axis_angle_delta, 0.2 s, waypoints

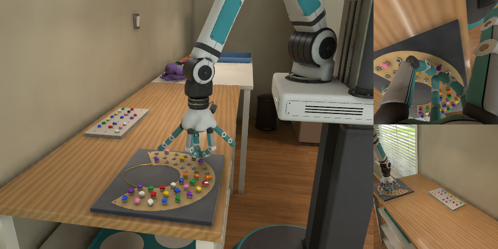R 387 247 43, -1 0 -100, -30 96 0, 7, tips 0 -12 132, 113 -36 129, 7 9 133, -8 9 133, -111 -36 131. Base. Camera 257 1076 444, 18 -92 -34, -98 -19 -1

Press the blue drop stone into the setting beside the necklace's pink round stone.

position: 2.7 -1.9 1.0; rotation: -0.03 0.02 -1.00 2.3; gripper: 2.2; thumb: 0.0 -0.7 0.0; index: -0.1 0.0 0.1; middle: 0.3 0.6 0.0; ring: -0.3 0.6 0.1; little: -0.3 -0.1 -0.3
base: 0.0 0.0 0.0
